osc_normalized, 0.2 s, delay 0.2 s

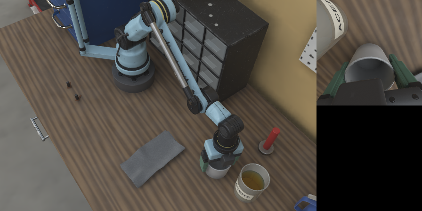R 320 327 39, -1 0 -100, 40 -92 -1, 81. Camera 752 214 934, -56 -9 -82, -16 99 0

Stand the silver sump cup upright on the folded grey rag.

[-0.004, -0.026, 0.080, 0.000, 0.000, 0.000, -0.55]
